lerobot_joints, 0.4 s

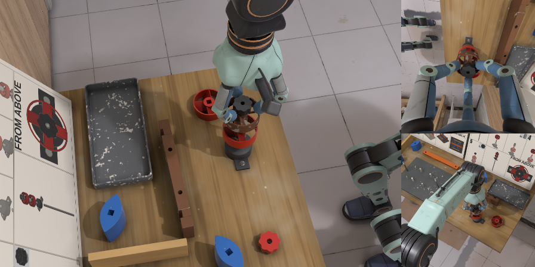R joints -3 21 81 -1 68 30, 523 31 1006, 1 0 -100, 90 -44 1, 33, tips 0 -25 146, 22 13 147, -21 12 147. Torso joints 205. Base. Camera 681 464 1684, -10 -50 -86, -97 22 -1
{"j1.pos": -3.4, "j2.pos": 20.5, "j3.pos": 81.1, "j4.pos": -0.6, "j5.pos": 67.6, "j6.pos": 29.8, "grip.pos": 24, "thumb_x.pos": 0.0, "thumb_y.pos": -24.8, "thumb_z.pos": 146.4, "index_x.pos": 21.6, "index_y.pos": 12.8, "index_z.pos": 146.6, "middle_x.pos": -20.9, "middle_y.pos": 12.2, "middle_z.pos": 146.9, "t1.pos": 205.0, "forward.pos": 0.0, "left.pos": 0.0, "turn_left.pos": 0.0}

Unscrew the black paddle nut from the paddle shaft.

{"j1.pos": -3.4, "j2.pos": 20.4, "j3.pos": 81.4, "j4.pos": -0.6, "j5.pos": 67.5, "j6.pos": 29.8, "grip.pos": 7, "thumb_x.pos": 0.0, "thumb_y.pos": -16.5, "thumb_z.pos": 145.0, "index_x.pos": 12.7, "index_y.pos": 7.7, "index_z.pos": 144.1, "middle_x.pos": -10.9, "middle_y.pos": 6.5, "middle_z.pos": 144.0, "t1.pos": 205.0, "forward.pos": 0.0, "left.pos": 0.0, "turn_left.pos": 0.0}
